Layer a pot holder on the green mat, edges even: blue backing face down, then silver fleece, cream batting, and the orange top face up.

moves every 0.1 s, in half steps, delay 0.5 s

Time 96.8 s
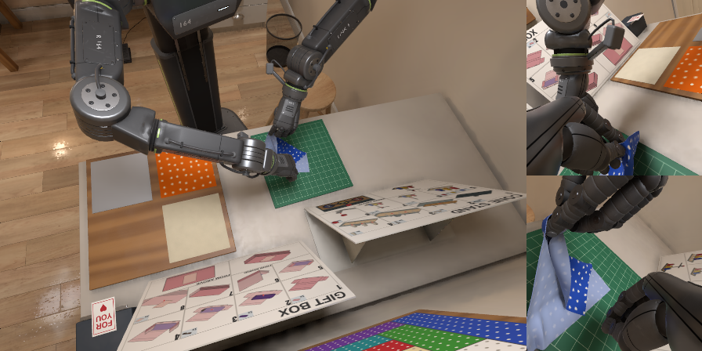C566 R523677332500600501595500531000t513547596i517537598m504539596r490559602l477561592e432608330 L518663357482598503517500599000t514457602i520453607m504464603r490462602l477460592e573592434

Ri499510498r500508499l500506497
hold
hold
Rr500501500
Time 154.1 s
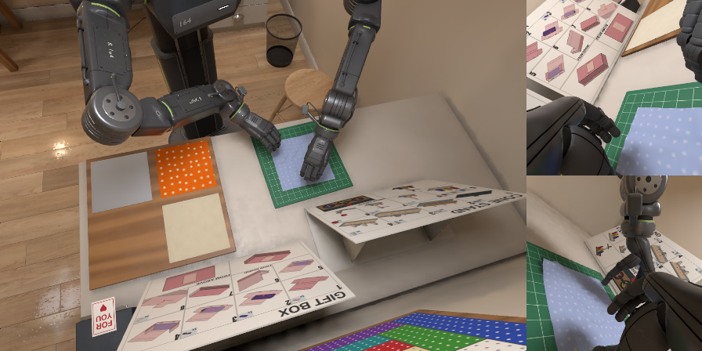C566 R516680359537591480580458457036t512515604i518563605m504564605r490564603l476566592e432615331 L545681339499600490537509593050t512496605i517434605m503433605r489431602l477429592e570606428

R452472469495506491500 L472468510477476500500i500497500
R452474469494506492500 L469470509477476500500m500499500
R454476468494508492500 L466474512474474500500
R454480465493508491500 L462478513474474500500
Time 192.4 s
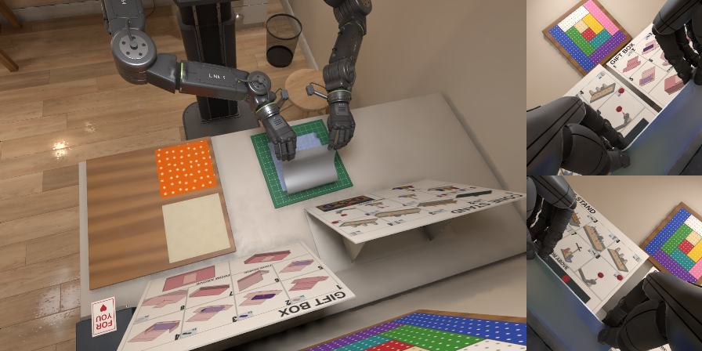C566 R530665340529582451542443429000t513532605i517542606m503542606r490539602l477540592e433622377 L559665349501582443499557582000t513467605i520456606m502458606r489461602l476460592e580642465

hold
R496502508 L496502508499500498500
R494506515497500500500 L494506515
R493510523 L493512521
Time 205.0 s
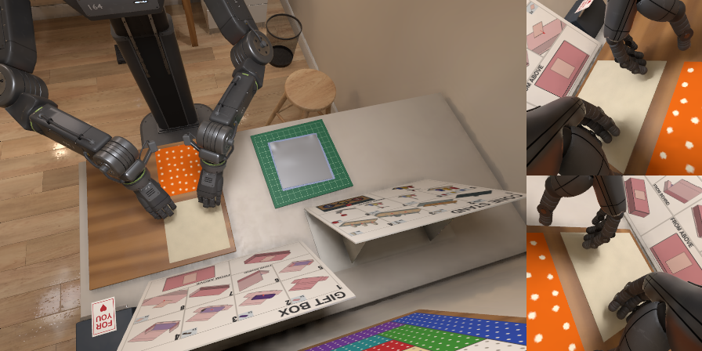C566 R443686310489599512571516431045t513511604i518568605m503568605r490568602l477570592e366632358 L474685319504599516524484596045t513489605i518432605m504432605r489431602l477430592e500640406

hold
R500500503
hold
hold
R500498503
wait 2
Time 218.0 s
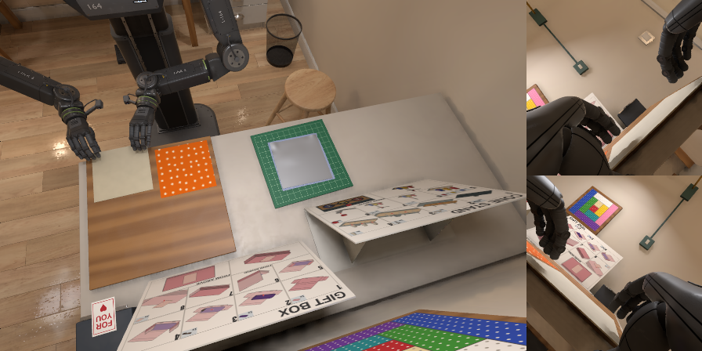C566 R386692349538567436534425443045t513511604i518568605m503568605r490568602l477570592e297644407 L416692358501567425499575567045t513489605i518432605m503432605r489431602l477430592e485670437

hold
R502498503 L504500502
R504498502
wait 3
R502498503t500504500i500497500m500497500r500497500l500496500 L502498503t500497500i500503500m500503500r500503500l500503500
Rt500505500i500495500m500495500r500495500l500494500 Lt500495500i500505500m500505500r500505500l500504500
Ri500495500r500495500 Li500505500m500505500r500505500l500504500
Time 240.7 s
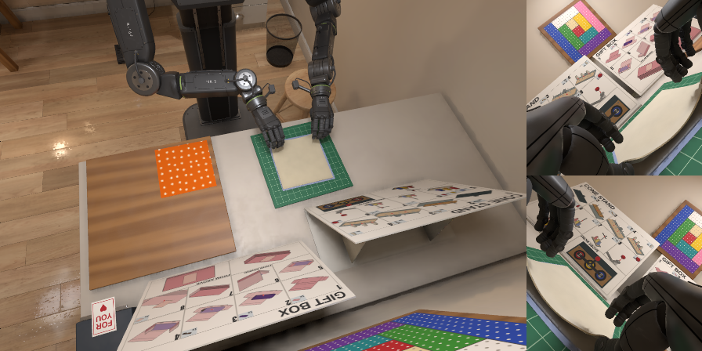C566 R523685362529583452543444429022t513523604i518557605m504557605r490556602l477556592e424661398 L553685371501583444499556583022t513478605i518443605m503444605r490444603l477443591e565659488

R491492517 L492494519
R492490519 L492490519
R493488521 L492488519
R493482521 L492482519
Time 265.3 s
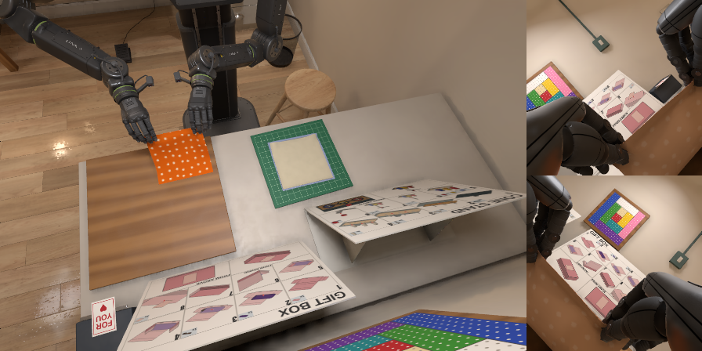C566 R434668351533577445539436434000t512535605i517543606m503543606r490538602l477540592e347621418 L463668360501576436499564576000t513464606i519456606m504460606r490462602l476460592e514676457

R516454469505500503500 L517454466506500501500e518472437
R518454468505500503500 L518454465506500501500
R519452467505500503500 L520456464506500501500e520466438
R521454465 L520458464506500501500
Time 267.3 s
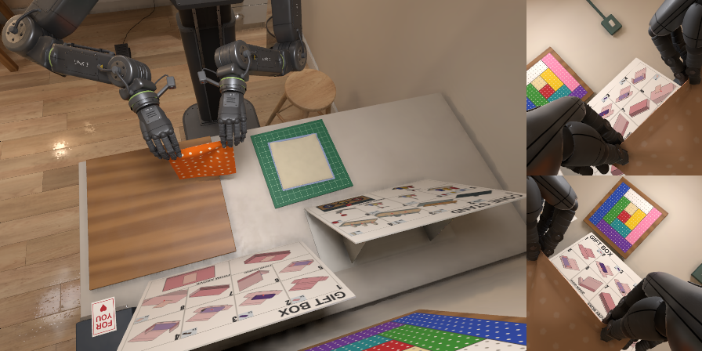C566 R460646328528584454543446428000t512536605i517543606m503543606r490538602l477540592e367630394 L489646337501584446499554584000t513464606i519456606m504460606r490462602l476460592e531661428

R591496502 L594496502
R585498501500500500500e584506474 L590498500
R582498501 L587498500
R581500499 L582498501
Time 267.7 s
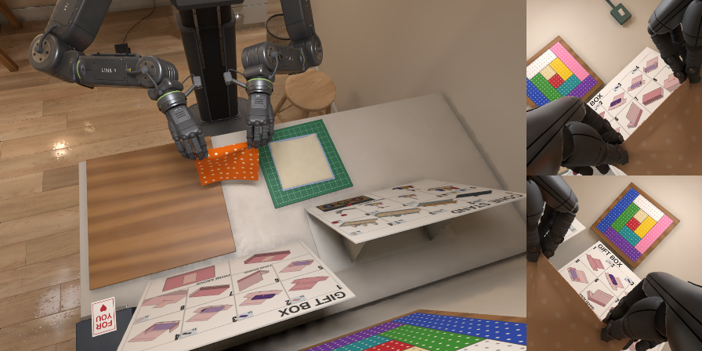C566 R476644328528584454543446428000t512535605i517543606m503542606r490538602l477540592e380635386 L505645336500585447499553585000t513464606i519456606m504460606r490462602l476460592e544659430

R580500500 L581498502500498500500
R578500499 L579498503
R577500500 L579500503
R574500500 L577500503
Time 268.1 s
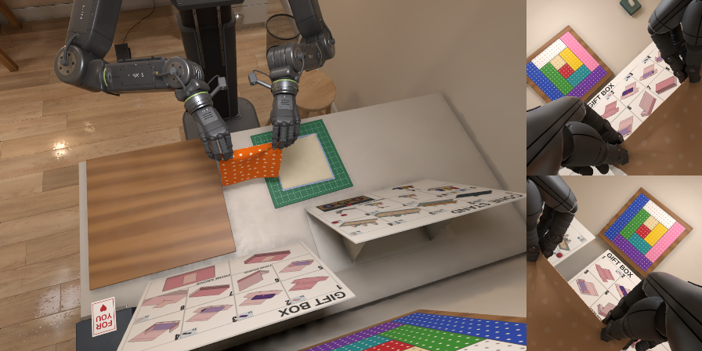C566 R489644327527585454543447427000t512535605i517543606m503542606r490538602l477540592e395638381 L518644336500585447499553585000t513464605i519457606m504460606r490462602l476460592e553656435

R571502502 L575502504
R568502502e566492496 L571502505
R565500502 L568504505e537476524
R562500501 L565502504
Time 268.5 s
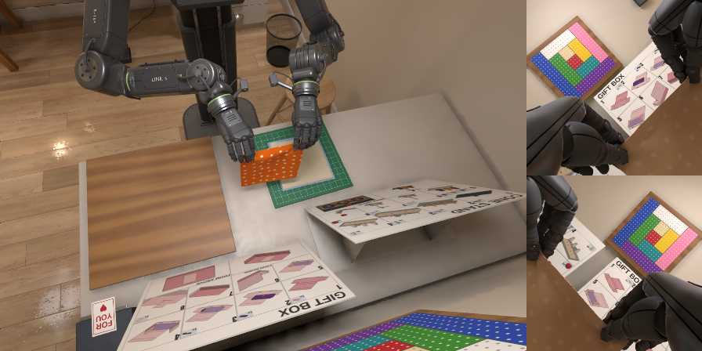C566 R503644327527585454543447427000t512536605i517543606m503542606r490538602l477540592e407639379 L532644336501585447499553585000t513464605i519456606m504460606r490462602l476460592e561654439

R558502502 L562502504
R554502503 L559502504
R549504504 L555502505
R546504507 L552502504
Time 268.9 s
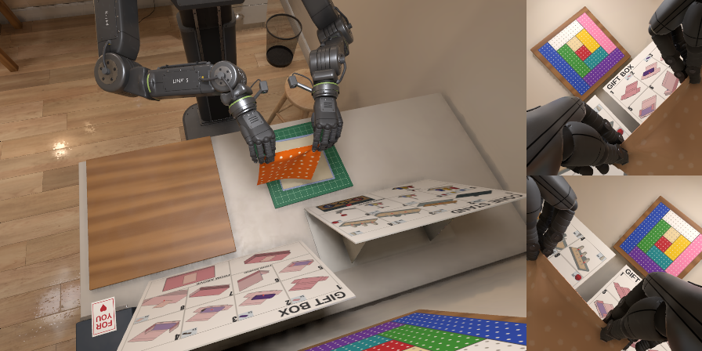C566 R515645327527585454543447427000t512536605i517543606m503542606r490538602l477540592e419639378 L544645336501585447499553585000t513464605i519456606m504460606r490462602l476460592e567651443

R543504506 L547502504
R539504504 L542502505
R527502502 L528500503
L515500503
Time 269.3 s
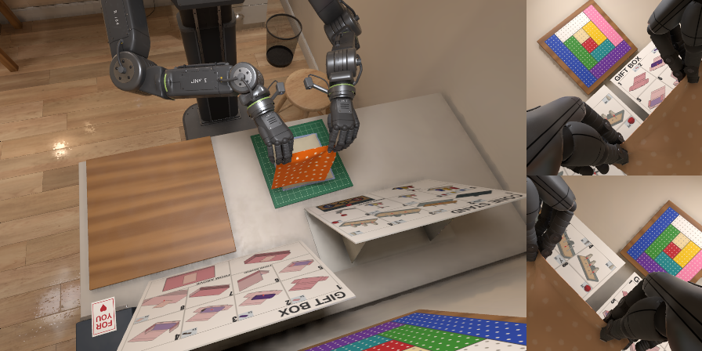C566 R525645327527585454543447427000t512536606i517543606m503542606r490538602l477540592e428637378 L554646336500585447498553585000t513464605i519456606m504460606r490462602l476460592e572648447

hold
R496498501
hold
hold
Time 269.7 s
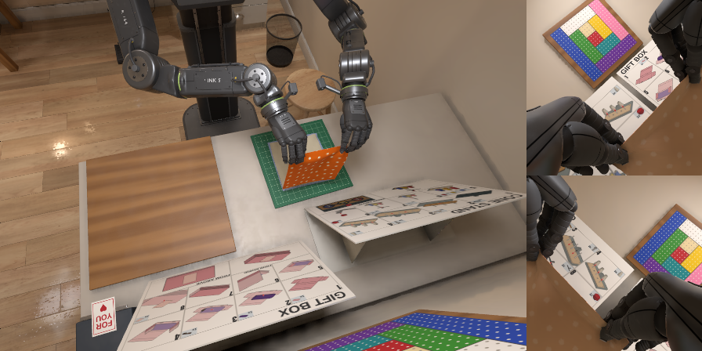C566 R532646328527585454543447427000t512536606i517543606m503542606r490538602l477540592e436636380 L562646337500585447498553585000t513464605i519456606m504460606r490462602l476460592e575645449

hold
hold
hold
hold
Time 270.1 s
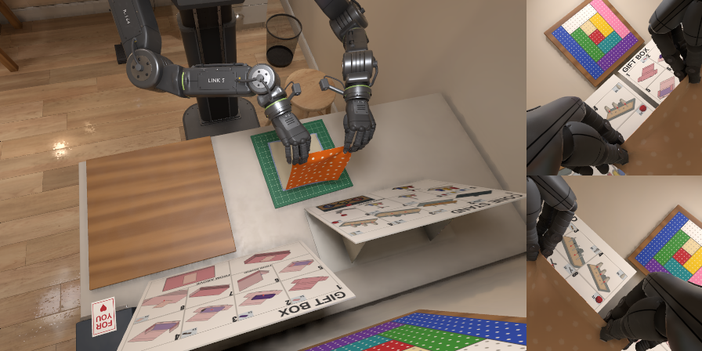C566 R534646328527585454543447427000t512536606i517543606m503542606r490538602l477540592e438636380 L563647337501585447498553585000t513464605i519456606m504460606r490462602l476460592e576644450

hold
hold
hold
hold
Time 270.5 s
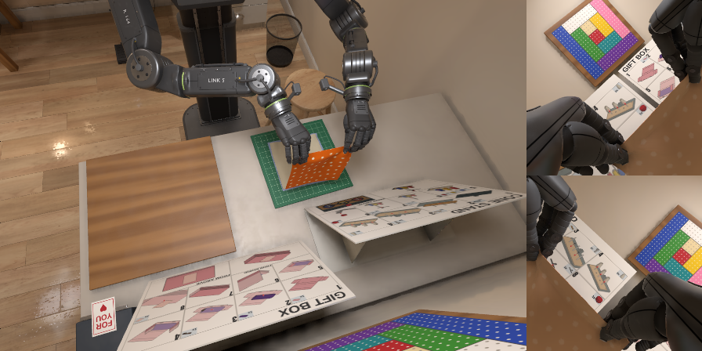C566 R534646328527585454543447427000t512536606i517543606m503542606r490538602l477540592e438636380 L563647337501585447498553585000t513464605i519456606m504460606r490462602l476460592e576644450

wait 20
R496502501 L497502502
R497506502 L498504504
R497510505 L498508504
R497512505 L499508506
R498512507 L498510507
R498512507 L498510507
R498514507 L498512507
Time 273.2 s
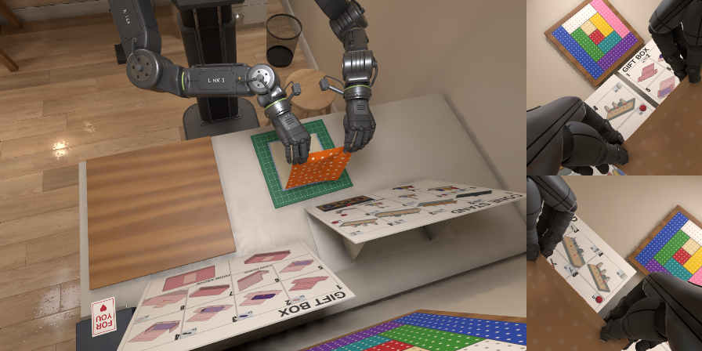C566 R534646328527585454543447427000t512536606i517543606m503542606r490538602l477540592e438636380 L563647337501585447498553585000t513464605i519456606m504460606r490462602l476460592e576644450

R497514505 L498512504
R497514502 L498514504
R497514502 L498514504
R495516504 L497516505
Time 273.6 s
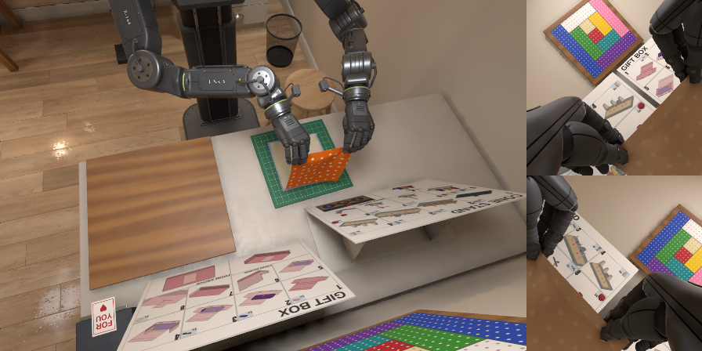C566 R534648328527584454543446427000t512536606i517543606m503542606r490538602l477540592e438637381 L563648337501585447498553585000t513464605i519456606m504460606r490462602l476460592e576645451

R497516505 L497514505
R495516507 L497514505
R493516508 L496514508
R494514512 L496514511
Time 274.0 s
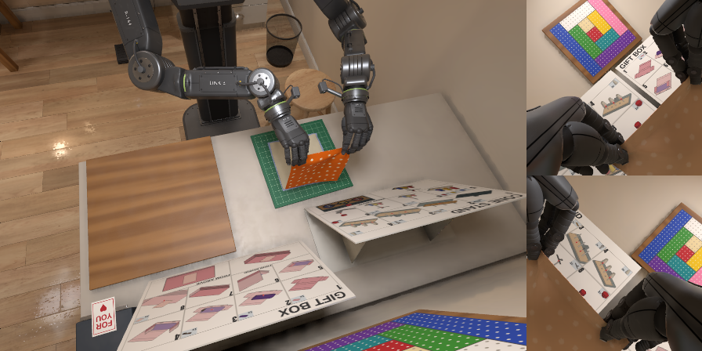C566 R534651329527584454543446427000t512536606i517543606m503542606r490538602l477540592e438638382 L563651338501585447498553585000t513464605i519456606m504460606r490462602l476460592e575646452

R492514516e493504501 L494514515
R492514519 L492514519
R492516519 L492514522
R491518520 L492516522
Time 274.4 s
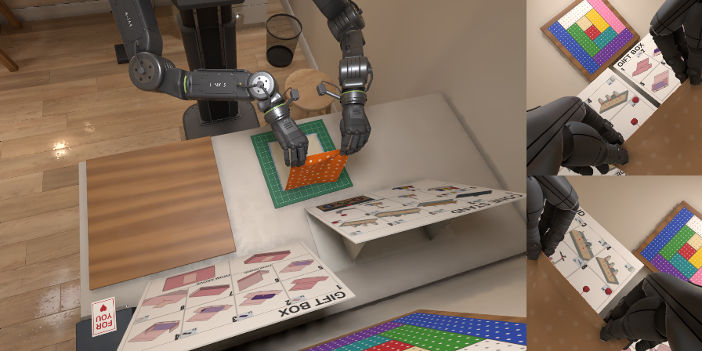C566 R534654330527585454543447427000t512536606i517543606m503542606r490538602l477540592e438640382 L563653338501585447498553585000t513464605i519456606m504460606r490462602l476460592e575647453

R492520522 L493518523497500500500
R492520525499498498500 L493522523
R490522526496498498500 L494522525497500500500
R490522526 L493524526497500500500
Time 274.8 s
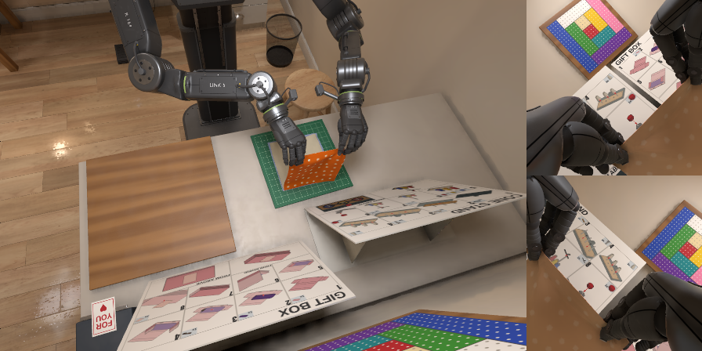C566 R533656332528584454543446427000t512536606i517543606m503542606r490538602l477540592e437641383 L563656340501585447498553585000t513464605i519456606m504460606r490462602l476460592e575648455

R490524526496500498500 L490524526496500498500
R492524525496500498500 L490524526494500499500
R492526525496500498500 L492524525
R492524525496500498500 L492524525494500499500
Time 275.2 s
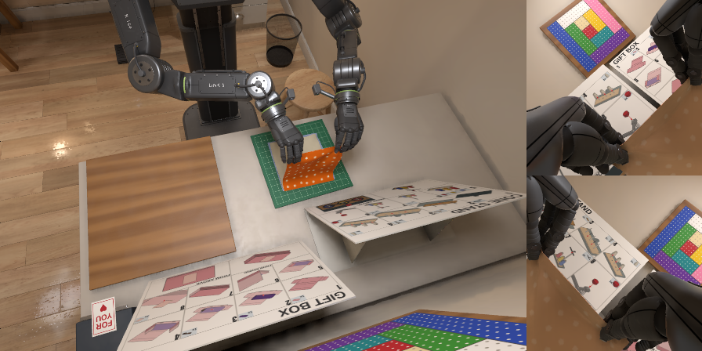C566 R533659335528584454543446428000t512536606i517543606m503542606r490538602l477540592e435643384 L562659344501584446498554584000t513464605i519456606m504460606r490462602l476460592e574650458

R492524525498500497500 L490524523
R490522523498500497500 L490522523
R492520522 L492520522497500500500
R491516520 L492516522
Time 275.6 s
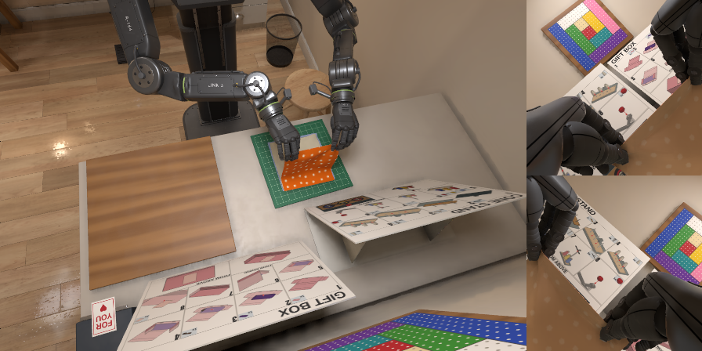C566 R532663339529583452543444429000t512536606i517543606m503542606r490538602l477540592e433647386 L561663347501583444498556583000t513464605i519457606m504460606r490462602l476460592e573652463

R491514517499500498500 L492516519
R491514517 L492514519
R492514516497500500500 L494516518497500500500
R492512516 L494512515
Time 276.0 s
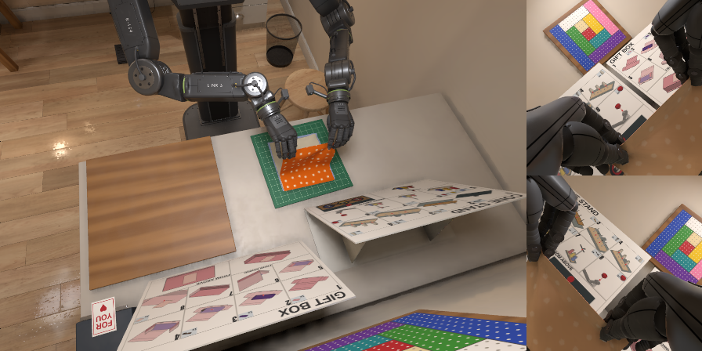C566 R531667342530582451542442430000t512536606i517543606m503542606r490538602l477540592e432650388 L560667351501582443499557582000t513464605i519457606m504460606r490462602l476460592e572654467

R494510515 L496512514
R494508512
hold
hold
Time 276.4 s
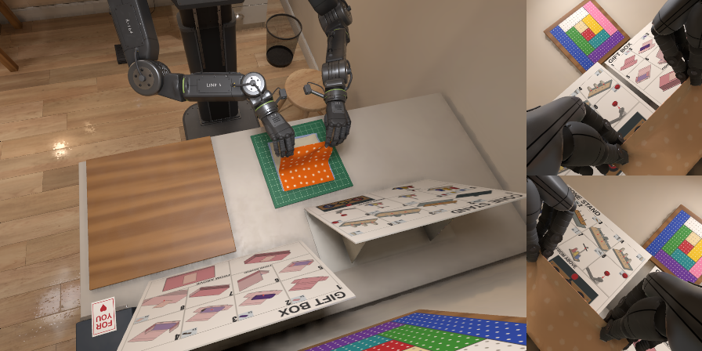C566 R530670345530581450542442430000t512536606i517543606m503542606r490538602l477540592e431652390 L559670354501581442499558581000t513464605i519457606m504460606r490462602l476460592e571656471

L497498502
hold
hold
hold
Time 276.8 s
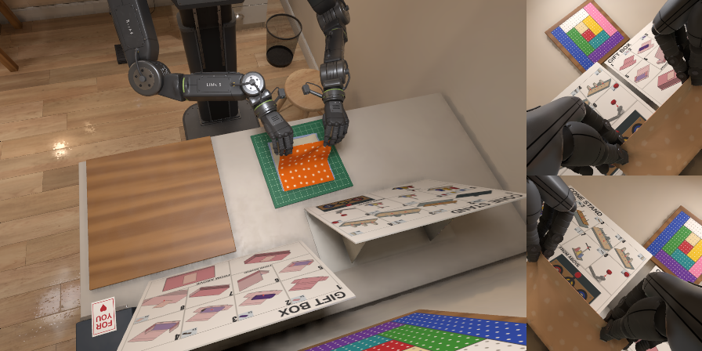C566 R529671347530581450542441431000t512536606i517543606m503542606r490538602l477540592e430654391 L559671355501581441499559581000t513464605i519457606m504460606r490462602l476460592e570657473

hold
R496498501 L497498502
R494498499 L496498501
hold
hold
R496498501 L497498502
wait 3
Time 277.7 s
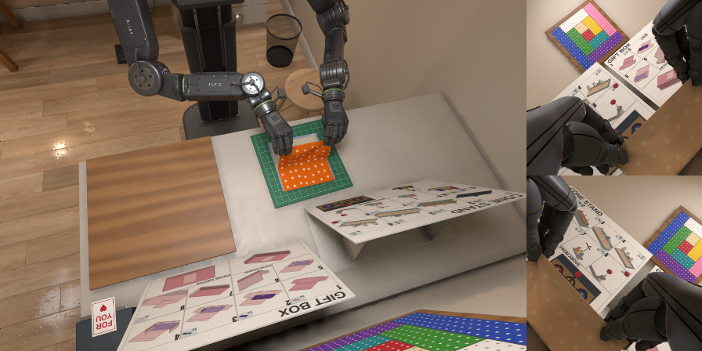C566 R529672347530581450542441431000t512536606i517543606m503542606r490538602l477540592e430654391 L558671356501581441499559581000t513464605i519457606m504460606r490462602l476460592e569657474

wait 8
R497500505499500498500 L497502505
R495504509e497500500 L496504511
R494508515 L494508515
R491510517499500498500 L494508518497500500500
R491512520 L493512521
R489514522499500498500 L493512521
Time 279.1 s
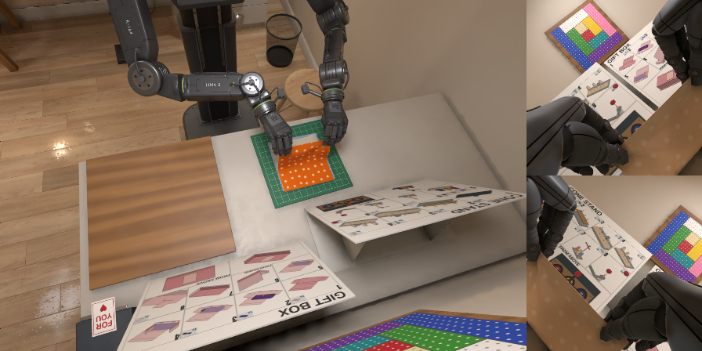C566 R529672347530581450542441431000t512536606i517543606m503542606r490538602l477540592e429654391 L558671356501581441499559581000t513464605i519457606m504460606r490462602l476460592e569657474

R490516523 L492516522
R490518523 L492516522
R490518523 L492520525
R492520525 L490520526
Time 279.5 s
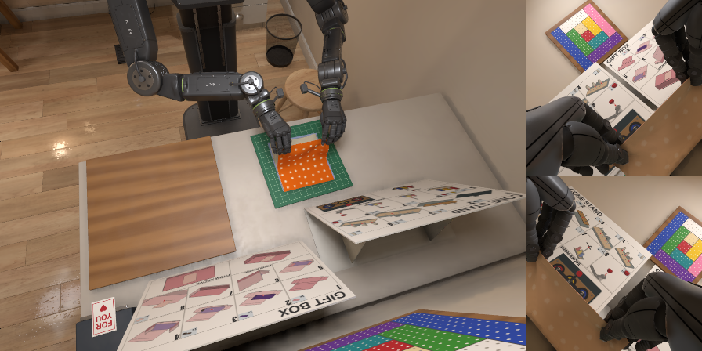C566 R528673349531580449541440431000t512536606i517543606m503542606r490538602l477540592e429654392 L557673358501580440499560580000t513464605i519457606m504460606r490462602l476460592e569658475

R492522525 L490522526
R492522525 L490522526
R490522523501500502500 L492522525503500500500
R491520520 L493520521
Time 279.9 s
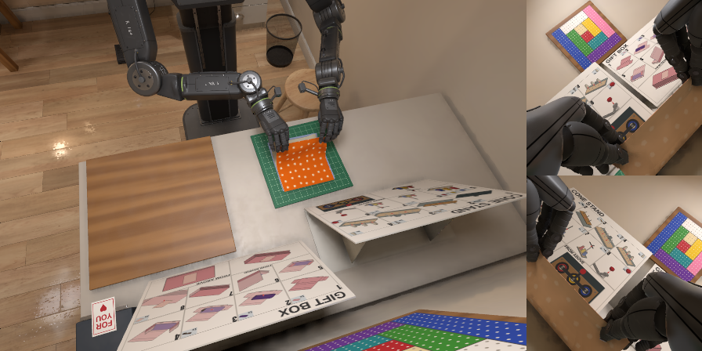C566 R527676352531580449541440432000t512536606i517543606m503542606r490538602l477540592e427656394 L557675361501580440499560580000t513464605i519457606m504460606r490462602l476460592e567659479

R492520519502500503500 L494518518
R492520516504500502500e497504502 L494518518503500500500
R492518516 L495518517504500499500
R493516513504500502500 L494516515
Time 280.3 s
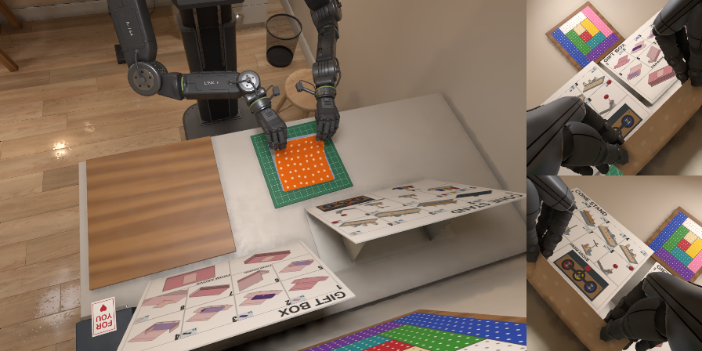C566 R526679356531580449541440431000t512536606i517543606m503542606r490538602l477540592e426659396 L555679365501580440499560580000t513464605i519457606m504460606r490462602l476460592e565660483

R493516511 L494516512504500499500
R495516509 L493514511
R496514508501500502500 L495512509503500500500
R496510508 L496510508503500500500
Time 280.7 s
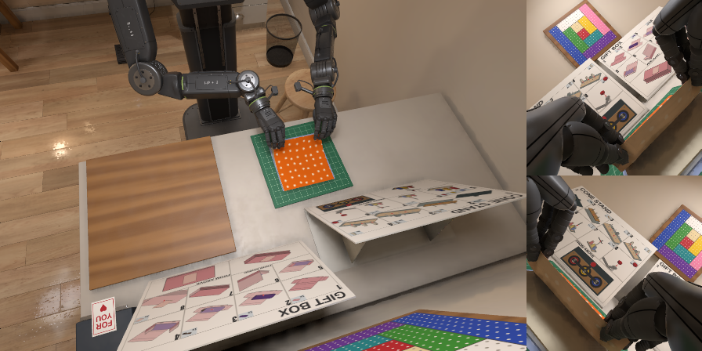C566 R525683359530581450542441431000t512536606i517543606m503542606r490538602l477540592e426660397 L555682367501581441498559581000t513464605i519457606m504460606r490462602l476460592e564660485

R497506505503500500500
hold
L498500501
hold
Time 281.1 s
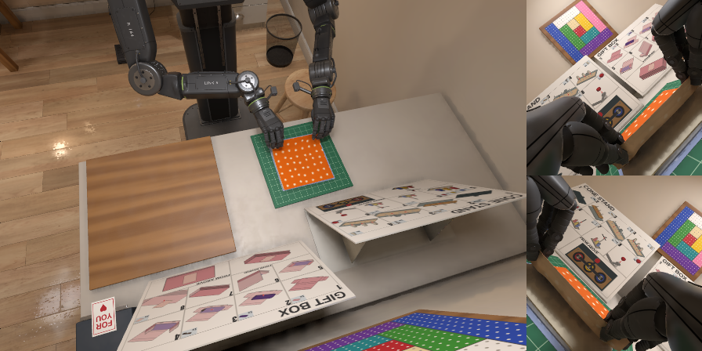C566 R525685360530582451542443430000t512536606i517543606m503542606r490538602l477540592e425661398 L554685369501582443498557582000t513464605i519457606m504460606r490462602l476460592e563661487

hold
hold
hold
hold
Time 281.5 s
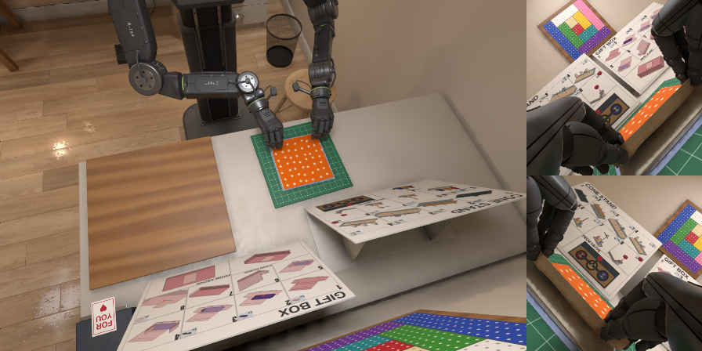C566 R525687361529583452543444429000t512536606i517543606m503542606r490538602l477540592e425661399 L554686370501583444498556583000t513464605i519457606m504460606r490462602l476460592e563661487

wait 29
R497498502
hold
R495496504
hold
R495498504
hold
hold
hold
hold
hold
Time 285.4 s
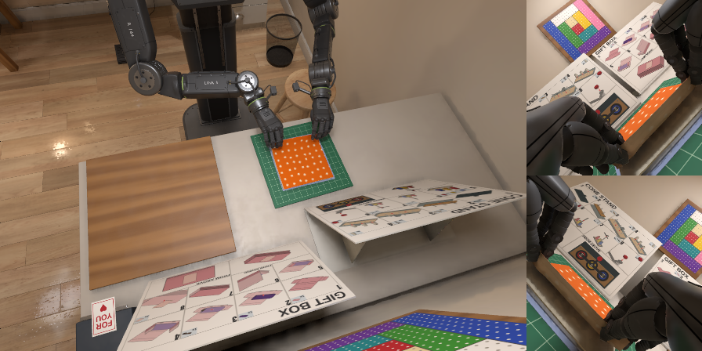C566 R524686361529583452543444429000t512536606i517543606m503542606r490538602l477540592e425661399 L554686370501583444498556583000t513464605i519457606m504460606r490462602l476460592e563661487

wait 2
R498496501t502518494i500490496m500496497r500501500 L498496501t501484494i498511496m500505497r500499500
R498494501t501508497i501497498m500502498r499507501l499506501 L498494501t500494497i499503498m500498498r499493501l499496500
R498492501t500494499i501508500m500510499r499516502l499513501 L498490501t500507499i499490501m500489499r499484502l499486501
R497490502t499486499i500513500m500513500r499515500l500517500 L498490501t500513499i499490499m500489499r499484500l500484500
R497490505t500485498i499511499m500512500r501510499l501512499 L498490504t500514499i499486499m500486500r501489499
R496490508t500490499m500506500r501506499 L498490507t500509500m500492500
R496492511t500496500i500502500 L496492511i500495499m500496500l501497500
R496496511l500501500 L494496512i500499500r500499500
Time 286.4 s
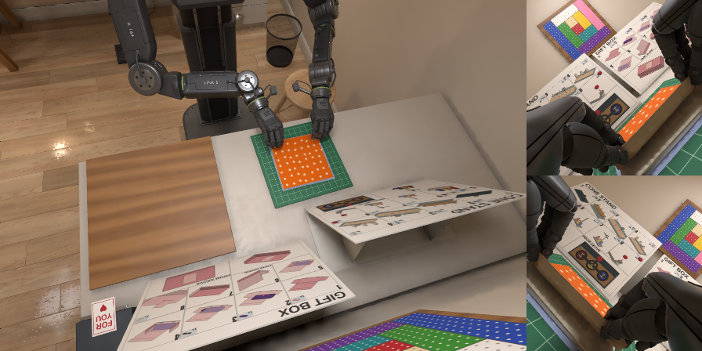C566 R524686361529583452543444429000t513537605i518545606m503544605r489542603l476543592e425661399 L554686370501583444498556583000t513464605i519457606m503458605r489458603l476458592e563661487

R494498512i500499500 L493498513
R493498513 L493496513
R492496516 L494494515
R494496518 L492494516
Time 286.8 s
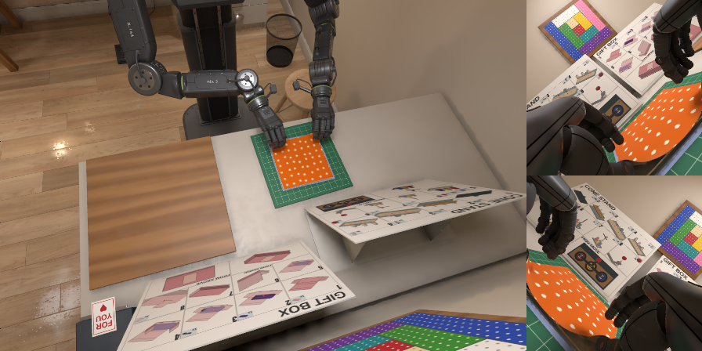C566 R524685362529583452543444429021t513523604i517557605m503556605r490556602l477557592e425661399 L554685370501583444498556583021t513477604i518444605m503444605r490444602l476444592e563660488

R494494518 L494494518
R492494519 L492494519
R492490519 L492490519
R492488522e497500500 L492488522
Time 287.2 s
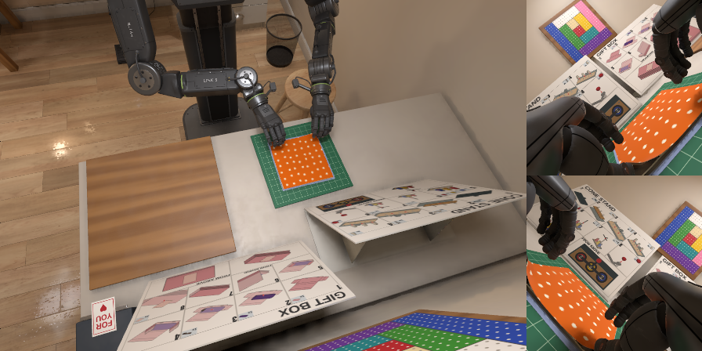C566 R524685364529583452543444429021t513522604i518556605m503556605r490557602l477558592e424662399 L553684372501583444498556583022t513478605i518444605m503444605r489444602l477442592e563660489

R493484521 L492482519
R494478518 L492478516
R494472515 L494472515
R496464514 L493466513
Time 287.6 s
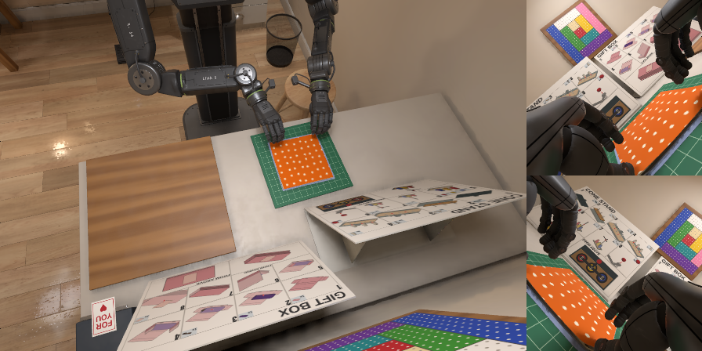C566 R523684366529583452543444429021t513522604i518556605m503556605r490557602l477558592e424663400 L553683375501583444498556583022t513478605i518444605m503444605r489444602l477442592e563660492

R494460512e504502505 L494460512
R496456511e506510513 L494456512
R495458509e505514519 L495456509
R496464508 L496462508
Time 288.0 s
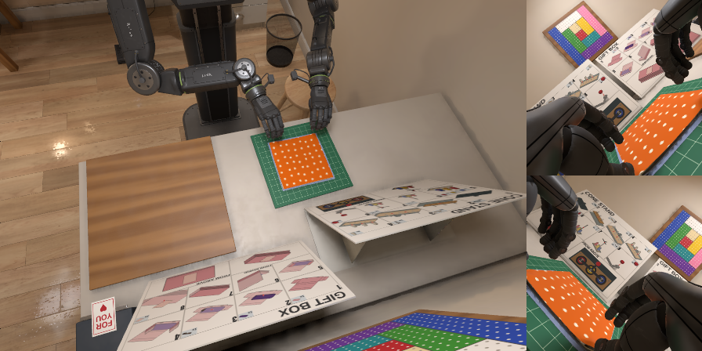C566 R522681369529583452543444429021t513522604i518556605m503556605r490557602l477558592e423663400 L552681377501583444498556583022t513478605i518444605m503444605r489444602l477442592e563659494

R497474505 L497472505
hold
hold
hold
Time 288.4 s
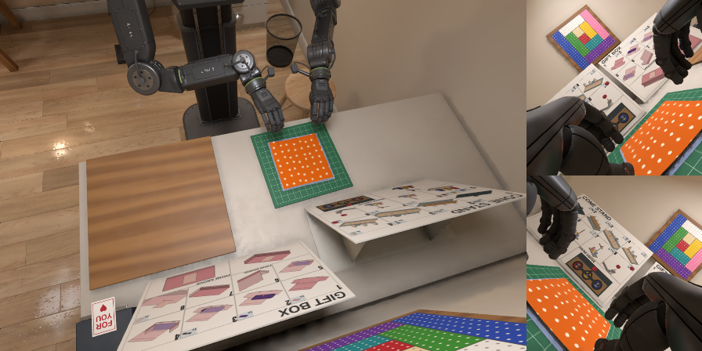C566 R522675371529583452543444429021t513522604i518556605m503556605r490557602l477558592e423663401 L551675379501583444498556583022t513478605i518444605m503444605r489444602l477442592e564657496

hold
R496500498502498503500 L498502497504502499500
R498502494508496507500 L498504494510504500500
R497506490513496510500 L501508492517506499500
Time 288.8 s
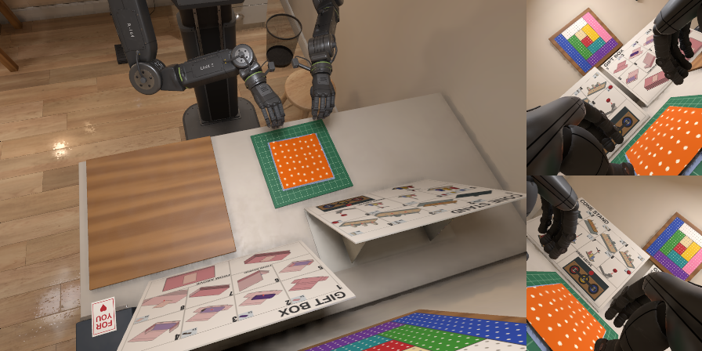C566 R522672372529583452543444429021t513522604i518556605m503556605r490557602l477558592e424664402 L551671380501583444498556583022t513478605i518444605m503444605r489444602l477442592e566655496

R497510487517494512500 L503512490520508499500
R496512485520492512500 L504512489524508498500
R496514485522490515500 L504514489527508499500
R494514487524490514500 L504516489530508499500
R494516487525490516500 L504516492530510499500
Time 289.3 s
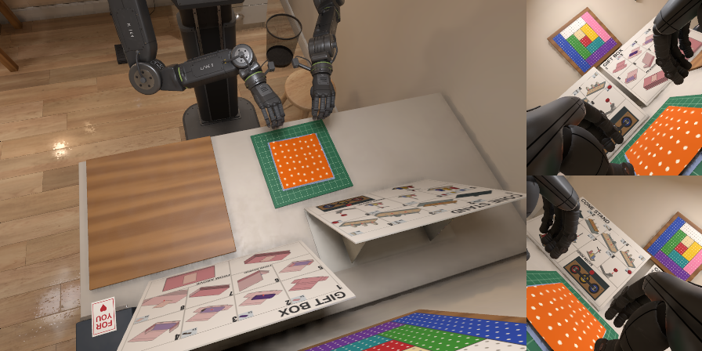C566 R521672372529584453544445429021t513522604i518556605m503556605r490557602l477558592e424664402 L551671379501584445499555584022t513478605i518444605m503444605r489444602l477442592e567655495

R494518489524490517500 L502518493530510499500
R493520491524490517500 L502520496529512498500
R492522493521490517500 L500522497529510498500
R492520493521490517500 L498522497526510497500
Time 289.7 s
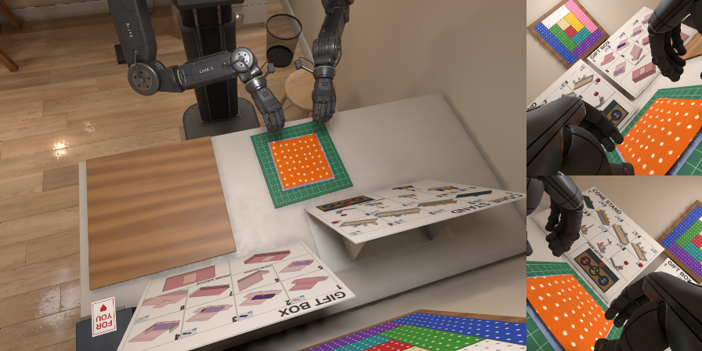C566 R521674370524590463550456426021t513522604i518556605m503556605r490557602l477558592e424662399 L552674378499590456503544590021t513478605i518444605m503444605r489444602l477442592e574650489

R492522493520490515500 L499522498523510497500
R493522495518490513500e503478478 L499522498523510497500
R493522495516490513500 L500522500520510497500
R493520495514492512500e500472472 L499520498519510498500
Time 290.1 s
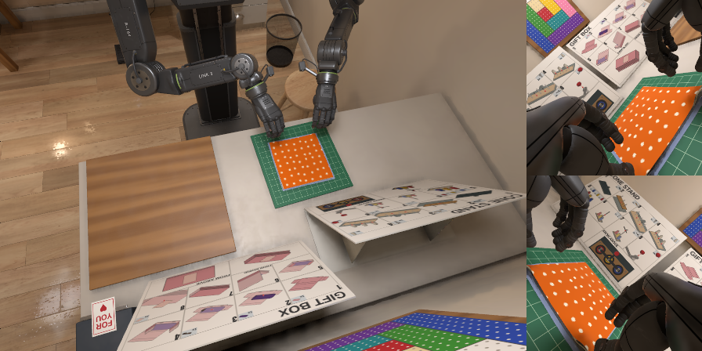C566 R520677368517596477557471424021t513522604i518556605m503556605r490557602l477558592e425660397 L552677377497596471508529595021t513478605i518444605m503444605r489444602l477442592e579645482

R493520498513492510500 L499518498516508498500
R494518499510494510500e500476474 L500516500513506497500
R494516499 L498514501509504498500
R496514501e498482481 L498512501
